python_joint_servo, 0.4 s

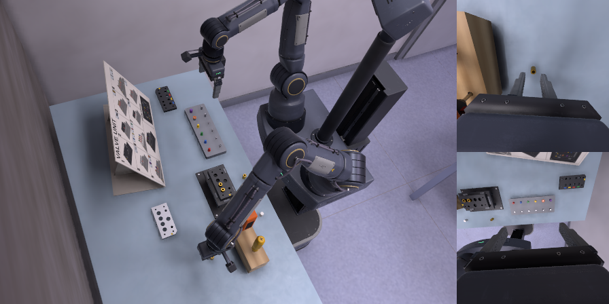R joints 5 -1 10 106 -20 77 10, 358 -266 321, 0 0 -100, 0 -100 0, 110. L joints -26 60 -50 87 30 47 65, 534 234 62, 0 0 -100, 100 -1 0, 32. Torso joints 594. Base. Camera 773 490 1349, -30 -40 -86, -90 42 12
right.servo_j([0.081, -0.013, 0.167, 1.847, -0.356, 1.350, 0.174])
right.gripper.move(0.110)
left.servo_j([-0.452, 1.050, -0.864, 1.510, 0.518, 0.827, 1.130])
left.gripper.move(0.032)
torso.move(0.594)
base.move(0.000, 0.000, 0.000)

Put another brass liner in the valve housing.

left.servo_j([-0.408, 1.096, -0.831, 1.500, 0.537, 0.779, 1.113])
